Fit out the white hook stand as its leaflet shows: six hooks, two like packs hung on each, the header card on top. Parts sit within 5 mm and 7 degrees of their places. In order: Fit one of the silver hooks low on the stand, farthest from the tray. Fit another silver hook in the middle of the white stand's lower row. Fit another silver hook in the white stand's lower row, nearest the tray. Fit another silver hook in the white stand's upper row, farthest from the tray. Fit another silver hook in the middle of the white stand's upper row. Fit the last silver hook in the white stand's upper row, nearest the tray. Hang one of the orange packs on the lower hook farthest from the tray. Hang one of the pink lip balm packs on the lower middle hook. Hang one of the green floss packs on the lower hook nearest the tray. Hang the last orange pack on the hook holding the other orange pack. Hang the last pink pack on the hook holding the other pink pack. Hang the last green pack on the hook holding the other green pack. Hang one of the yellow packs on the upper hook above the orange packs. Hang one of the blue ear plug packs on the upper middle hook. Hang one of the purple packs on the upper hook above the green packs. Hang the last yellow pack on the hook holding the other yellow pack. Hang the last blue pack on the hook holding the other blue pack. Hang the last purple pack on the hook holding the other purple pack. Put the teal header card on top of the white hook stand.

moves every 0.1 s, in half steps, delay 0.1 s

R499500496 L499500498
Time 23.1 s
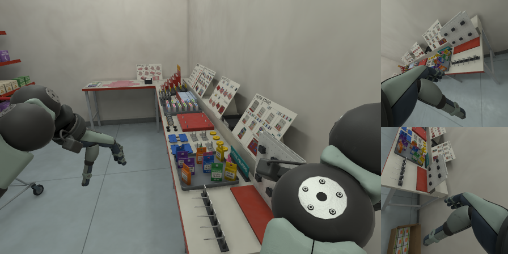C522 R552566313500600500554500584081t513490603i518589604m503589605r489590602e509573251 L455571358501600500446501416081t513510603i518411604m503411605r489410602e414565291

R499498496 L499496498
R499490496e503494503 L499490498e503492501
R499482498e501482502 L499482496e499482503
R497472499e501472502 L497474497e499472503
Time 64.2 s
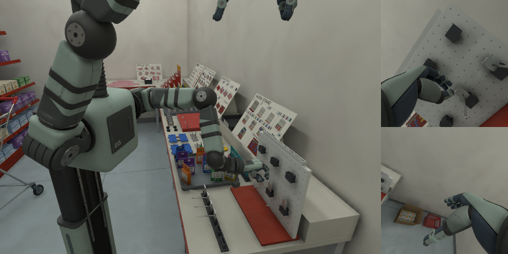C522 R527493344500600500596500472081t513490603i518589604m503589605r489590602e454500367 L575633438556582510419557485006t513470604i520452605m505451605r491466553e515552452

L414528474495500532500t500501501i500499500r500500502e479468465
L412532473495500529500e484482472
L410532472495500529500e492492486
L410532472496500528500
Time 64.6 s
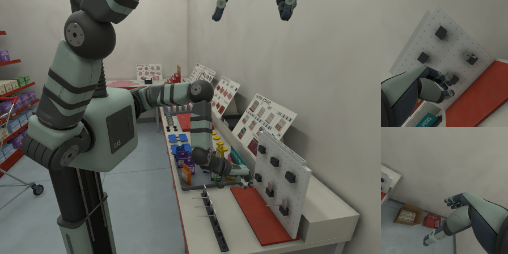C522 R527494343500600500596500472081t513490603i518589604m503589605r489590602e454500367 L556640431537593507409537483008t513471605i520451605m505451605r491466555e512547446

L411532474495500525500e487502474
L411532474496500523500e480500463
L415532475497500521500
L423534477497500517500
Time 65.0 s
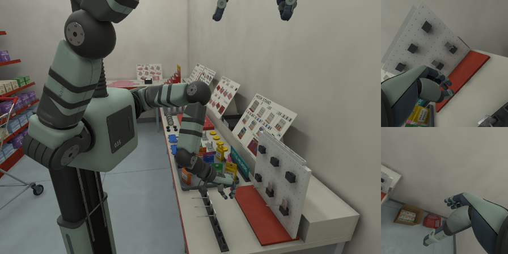C522 R527493344500600500596500472081t513490603i518589604m503589605r489590602e454500367 L537648425520598504404520482008t513471605i520451605m505451605r491466555e508548439

L444536484497500512500
L468536491498502508500
L488528497
hold
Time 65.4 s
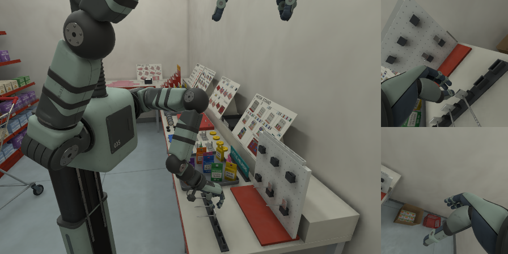C522 R527494343500600500596500472081t513490603i518589604m503589605r489590602e454500367 L529655423514599502402514483008t513471605i520451605m505451605r491466555e508553436

hold
hold
hold
hold
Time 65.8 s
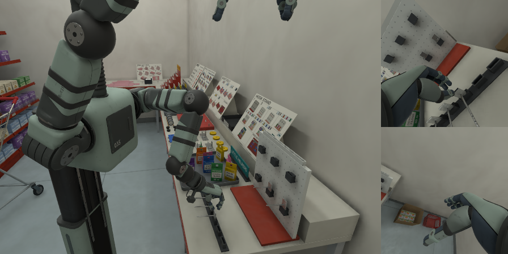C522 R527494344500600500596500472081t513490603i518589604m503589605r489590602e454500367 L529655423514599502402514483008t513471605i520451605m505451605r491466555e508554436

hold
L500498504
hold
hold
L497500501
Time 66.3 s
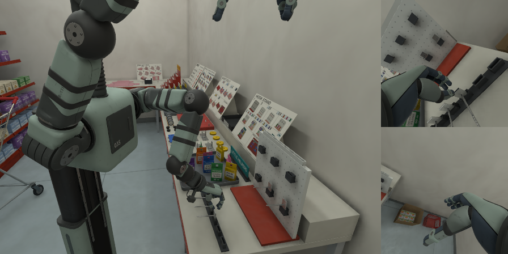C522 R527494344500600500596500472081t513490603i518589604m503589605r489590602e454500367 L529655423514599502402514483008t513471605i520451605m505451605r491466555e508554436

hold
L497506501502498501500t500503500i500497500m500497500
L497520501502496501500t500504500i500496500m500496500
L499528502
L499528502
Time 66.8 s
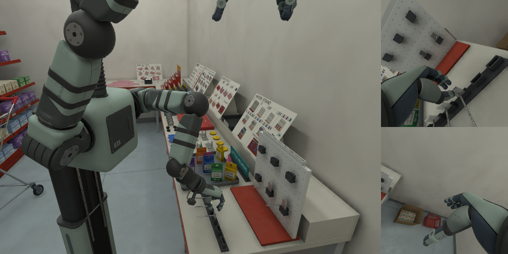C522 R527494344500600500596500472081t513490603i518589604m503589605r489590602e454500367 L529659423513599503403514481014t513474605i520448605m505447605r491466555e507557435

L499520502
L496510502
hold
hold
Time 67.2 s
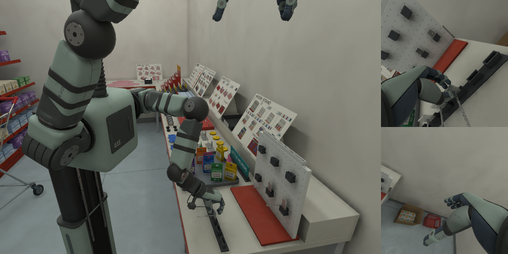C522 R527494344500600500596500472081t513490603i518589604m503589605r489590602e454500367 L529662423513599503403514481015t513474605i520447605m505447605r491466555e507560435

hold
Lt500495500i500503500m500504500
Lt500494500i500504500m500505500
Lt500494500i500505500m500505500
Lt500494500i500505500m500506500
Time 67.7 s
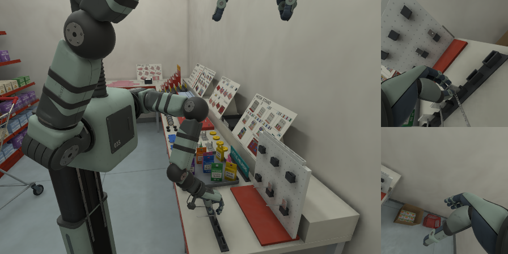C522 R527494344500600500596500472081t513490603i518589604m503589605r489590602e454500367 L529662423513599503403514481006t513469605i520451605m505451606r491466555e507560435

Lt500494500i500505500m500506500
Lt500500499i500505500m500506500
Lt500497499m500502499
Lt501490497i499502499m500504498
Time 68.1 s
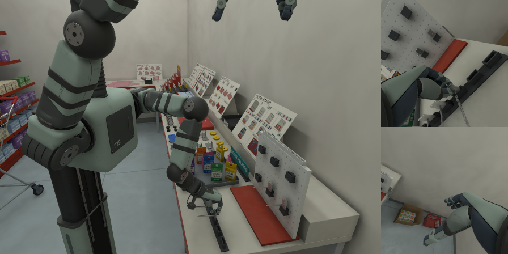C522 R527494344500600500596500472081t513490603i518589604m503589605r489590602e454500367 L529662423513599503403514481002t513469605i521455606m506455606r491466555e507560435

Lt501484495i498503498m499505497r500500498
Lt502481493i498505497m499507496
Lt502483493i498506497r500500498
L499488502r500500498
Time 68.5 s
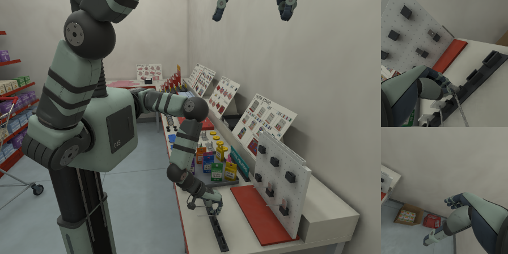C522 R527494343500600500596500472081t513490603i518589604m503589605r489590602e454500367 L529662423513599503403514481000t513466605i520454605m505454606r491466553e507560435

L501466503t502485494m499508495r500500498
L504444505r500500498
L508432507
L519430520500500496500t501485494i499508497m500508496r500500498
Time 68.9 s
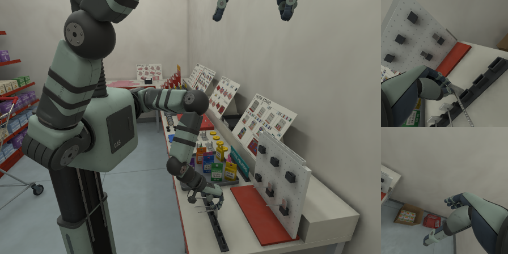C522 R527494343500600500596500472081t513490603i518589604m503589605r489590602e454500367 L530652423513599503403514481000t513466605i519453605m504455605r491466551e508550437

L538438543501500491500
L552450562503502488500
L558462572502502485500r500499498
L560468576503502483500e522482559
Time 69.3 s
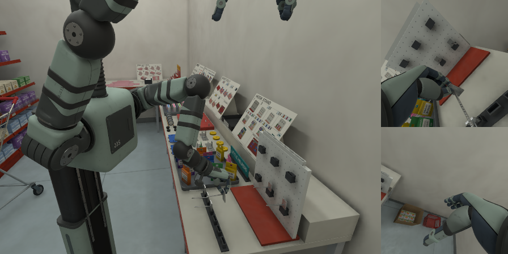C522 R527494344500600500596500472081t513490603i518589604m503589605r489590602e454500367 L540641435522597504404522483000t513466605i520454605m505455605r491465549e510541446

L558470575503502483500
L558470575505502484500
L558470575503502483500
L561474570502502485500
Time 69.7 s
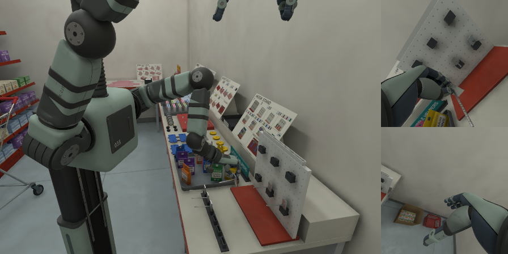C522 R527493344500600500596500472081t513490603i518589604m503589605r489590602e454500368 L554634451534594506407534485000t513466605i520454605m505455605r491465548e514537459

L566480566503500488500
L568486555502500489500
L569496544501502491500
L562502529501502494500
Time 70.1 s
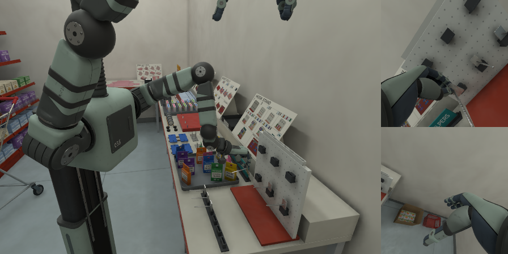C522 R527493344500600500596500472081t513490603i518589604m503589605r489590602e454500368 L569632463541591507410541486000t513466605i520454605m505455605r491465548e515535472

L548506516
L528504507
hold
L500498500
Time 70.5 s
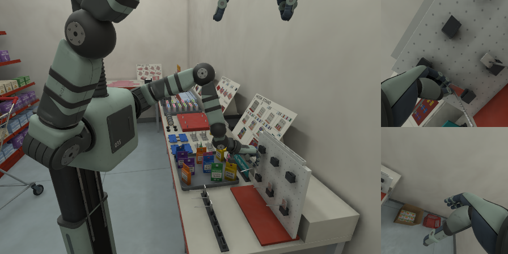C522 R527494344500600500596500472081t513490603i518589604m503589605r489590602e454500368 L577633466542591508410543487000t513466605i520454605m505455605r491465548e516536474

hold
hold
hold
hold
L495498497
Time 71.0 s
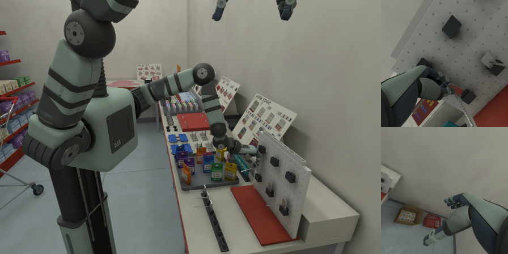C522 R527493344500600500596500472081t513490603i518589604m503589605r489590602e454500368 L577633466542590508411543487000t513466605i520454605m505455605r491465548e516536474

hold
hold
hold
L501504503499504502500
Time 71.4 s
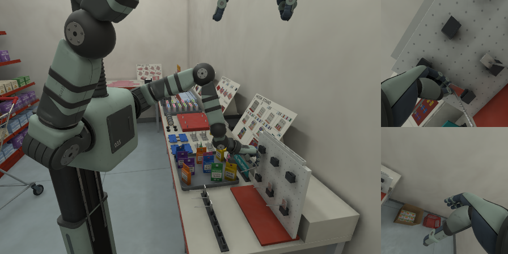C522 R527493344500600500596500472081t513490603i518589604m503589605r489590602e454500368 L576633465542590508410543487000t513466605i520454605m505455605r491465548e516536473

L502510504498508503500t500485494r500499499
L503510502498506503500
L503510502
L502510501
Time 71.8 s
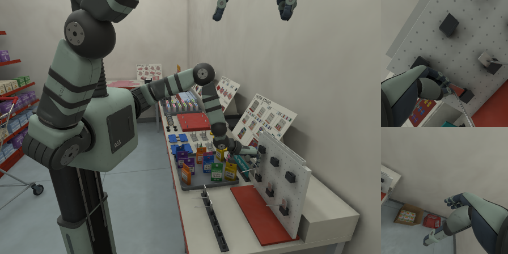C522 R527493344500600500596500472081t513490603i518589604m503589605r489590602e454500368 L577635466540591505409541490000t513466605i520454605m505455605r491464547e516537474

L500506500
L498504499
L498504499
L500506500
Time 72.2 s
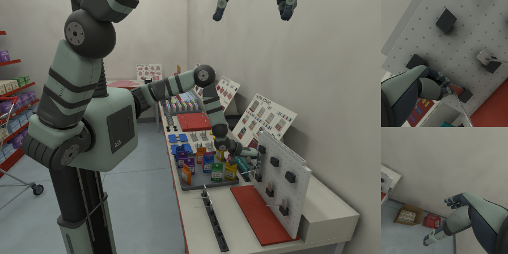C522 R527494344500600500596500472081t513490603i518589604m503589605r489590602e454500368 L578637466540591505409540490000t512466605i520454605m505455605r491464547e516538474

L500506500
hold
hold
hold
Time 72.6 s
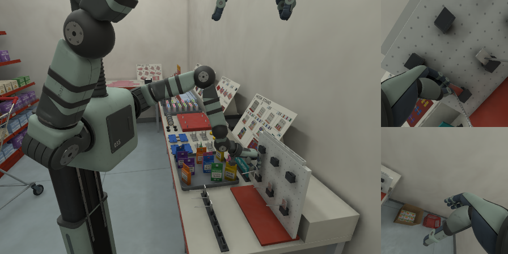C522 R527493344500600500596500472081t513490603i518589604m503589605r489590602e454500368 L578638466540591505409541490000t512466605i520454605m505455605r491464547e517539474

L500500500
hold
L497500501
hold
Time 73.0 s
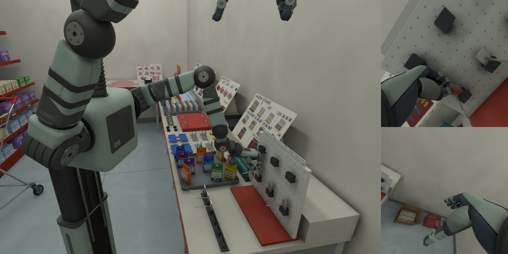C522 R527494344500600500596500472081t513490603i518589604m503589605r489590602e454500367 L578638466540591505409540490000t512466605i520454605m505455605r491464547e517538474

Lt500488495i499507497m500506497
Lt500495498i499503499m500503499
Lt500501500i500499500m499500500
Lm500499500
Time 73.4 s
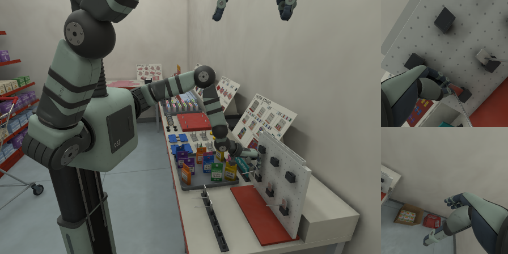C522 R527493344500600500596500472081t513490603i518589604m503589605r489590602e454500367 L578638466540591505409540490001t512467605i520453605m505455606r491464547e517538474

Li500499500m500499500
Lt500501500i500499500m500499500
Lt500502500i500498500m500498500
Lt500503500i500497500m500497500
Lt500504500i500498500m500498500
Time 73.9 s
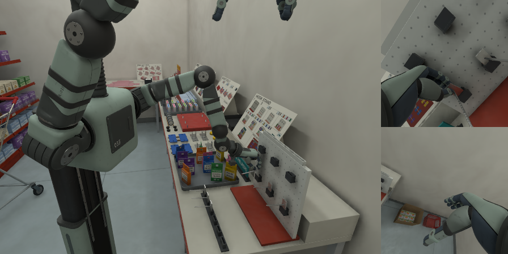C522 R527493344500600500596500472081t513490603i518589604m503589605r489590602e454500368 L578638466540591505409540490004t513468604i520451605m505452606r491464547e517538474

Li500501500
hold
hold
hold
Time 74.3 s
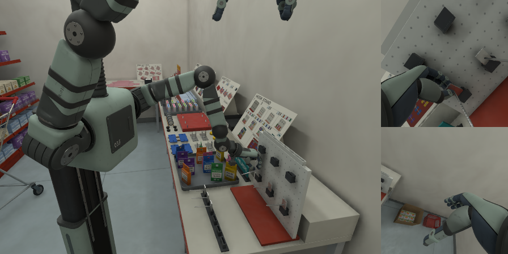C522 R527493344500600500596500472081t513490603i518589604m503589605r489590602e454500368 L578638466540591505409540490006t513470604i520451605m505451606r491464547e517539474

L500498500502498489500t499502501
L502496501503496479500
L502494501504494472500
L502494501504494470500t499500500
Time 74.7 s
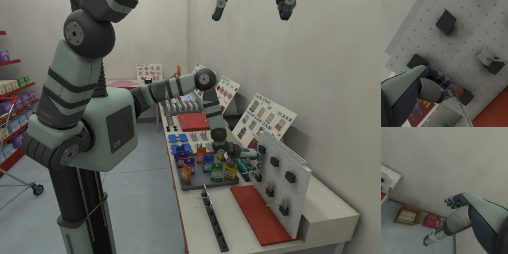C522 R527493344500600500596500472081t513490603i518589604m503589605r489590602e454500367 L579637466551586508415552488008t512472605i520452605m505451606r491464547e518544473

L503494499504494470500
L503494499504496470500t500499500
L504492500503496474500
L503492502502496480500t501499500
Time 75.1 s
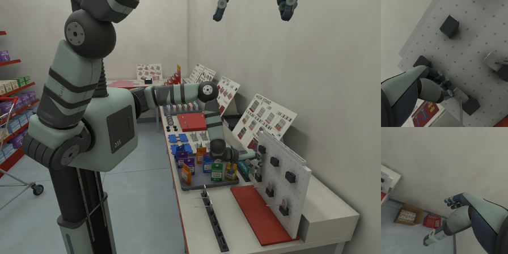C522 R527494344500600500596500472081t513490603i518589604m503589605r489590602e454500368 L580635466567574512428568487006t512471605i520452605m505453605r491464547e521557477

L491488499501498494500
L475486495499500509500m500496501
L457490487497500521500r500501502
L443498479496500528500r500502505
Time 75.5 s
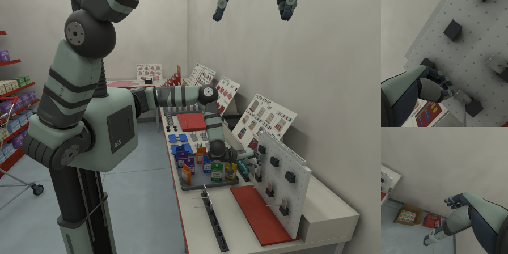C522 R527494344500600500596500472081t513490603i518589604m503589605r489590602e454500368 L576634465563576512425564486007t513471605i520452605m505450605r491464547e521557481

L432516466494500531500r500502505e499482486
L426536455494500531500i500499500m501501500r500501505e499490449
L422542451495500529500r500500504e496490419
L420538450496500528500r500500503e490488409
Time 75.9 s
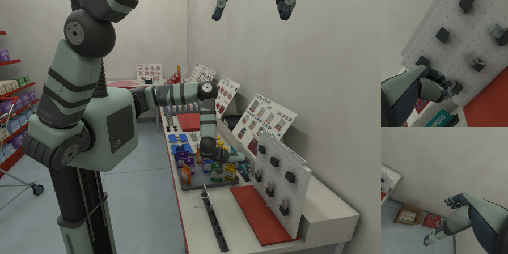C522 R527493344500600500596500472081t513490603i518589604m503589605r489590602e454500368 L561640457545589508413546484007t513471605i520451605m505451605r491466553e520553472

L416534449497500526500e482482407
L413530450497500526500e474480404
L412524452497500526500e466478407
L412518452496500523500e465480420
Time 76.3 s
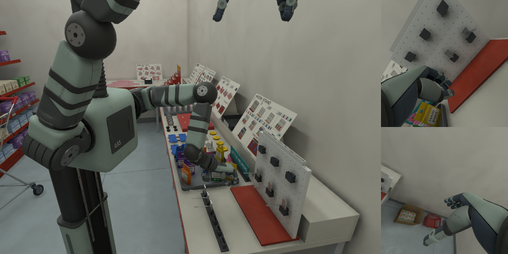C522 R527494344500600500596500472081t513490603i518589604m503589605r489590602e454500368 L543647445527596505405528483007t513471605i520451605m506451605r491466555e515549451

L417518455497500521500e471496442
L427522458496500519500e485508466
L450528471497500512500
L473532487499500506500
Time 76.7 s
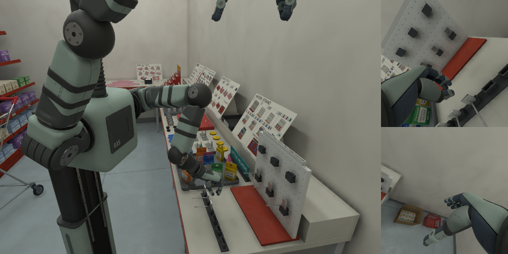C522 R527494343500600500596500472081t513490603i518589604m503589605r489590602e454500368 L528653436515599503403515482007t513471605i520451605m506451605r491466555e510551441

L489522496
L496508500
hold
hold
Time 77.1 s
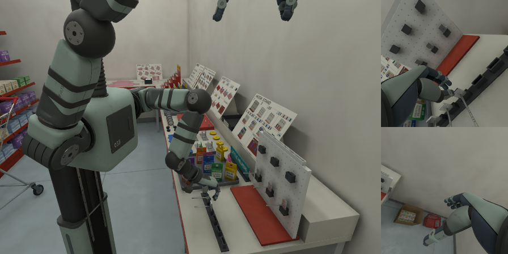C522 R527494344500600500596500472081t513490603i518589604m503589605r489590602e454500368 L526656436514599502403514482007t513471605i520451605m506451605r491466555e510554440

hold
hold
L501498503
hold
hold
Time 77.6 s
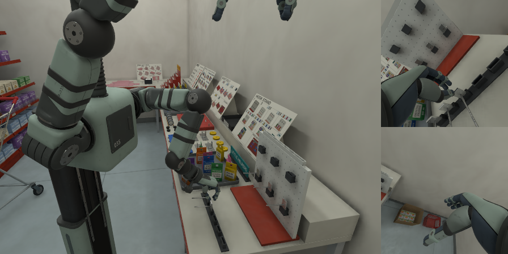C522 R527494344500600500596500472081t513490603i518589604m503589605r489590602e454500368 L527655436514599502403514482007t513471605i520451605m506451605r491466555e510554440

hold
L496512502t500502500i500498500m500498500
L496526502500498500500t500504500i500496500m500496500
L497530501
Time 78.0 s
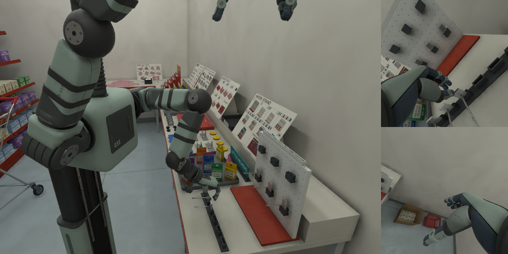C522 R527494344500600500596500472081t513490603i518589604m503589605r489590602e454500368 L526657436514599502403514482009t512471605i520450605m506450605r491466555e510556440

L499528502i500498500
L499516502
L497504501
hold
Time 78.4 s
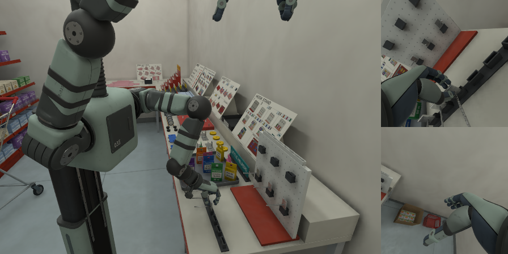C522 R527494344500600500596500472081t513490603i518589604m503589605r489590602e454500368 L527662436514599503403514481014t512474605i520447605m506447605r491466555e510560439

hold
Lt500497500i500502500m500502500
Lt500494500i500505500m500506500
Lt500494500
Lt500494500i500505500m500506500
Lt500499500i500505500m500506500
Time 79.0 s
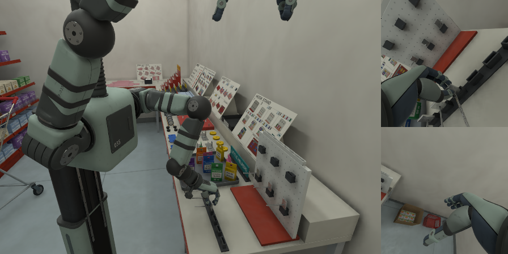C522 R527494344500600500596500472081t513490603i518589604m503589605r489590602e454500368 L526662436514599503403514481005t513469605i520451605m506452606r491466555e510560439

Lt500500499i500505500
L499500502t500496499i500503500m499502499
Lt501489497i499502499m499503498
Lt502483495i499503498m499504497r500500497
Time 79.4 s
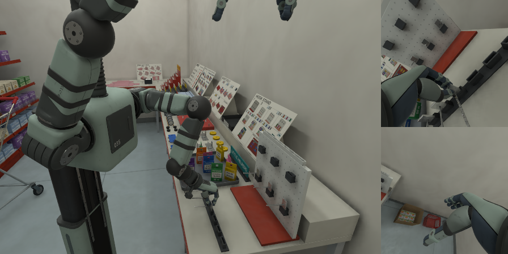C522 R527494344500600500596500472081t513490603i518589604m503589605r489590602e454500368 L527662436514599503403514481001t512469605i520455606m505455606r491466555e510560439

Lt502482494i498505497m499507496
Lt502484494i498506497
L499494502r500500498
L501476503m500508496r500500498
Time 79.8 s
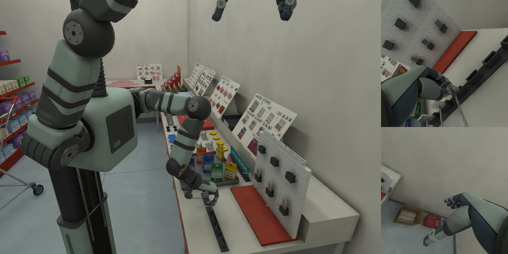C522 R527494344500600500596500472081t513490603i518589604m503589605r489590602e454500368 L526662436514599503403514481000t512467605i519455605m505455606r491466552e510560439

L502452501500500500500t502485494r500500498
L506430501
L514418499501500498500r500499498
L530414487500500496500
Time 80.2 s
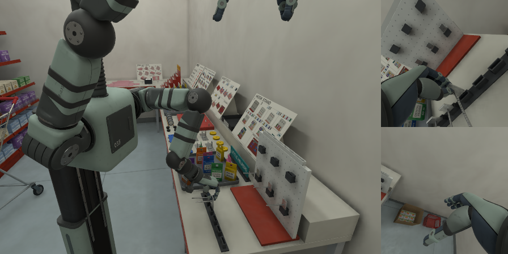C522 R527494344500600500596500472081t513490603i518589604m503589605r489590602e454500368 L528651436514599503403514481000t513466605i519454605m505455606r491466550e510546442

L549414475501502494500
L560418468502502492500t501486494i499507497r500499498e492436534
L564420465502502489500e490450529
L565420463503502488500
